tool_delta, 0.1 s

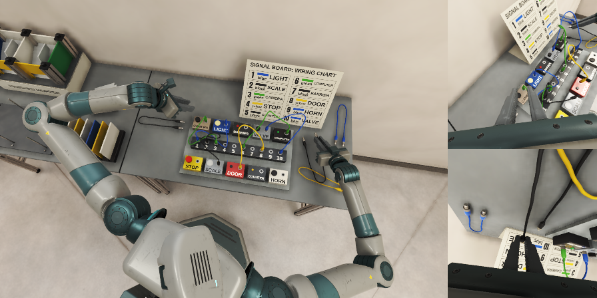R 446 1094 454, -13 57 81, -99 1 -16, 12. L -143 888 518, 47 82 33, 57 1 -82, 24. Base. Camera 1157, 0 94 35, 100 0 0

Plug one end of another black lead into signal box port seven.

R474514443496502493488 L500500500 B500500500
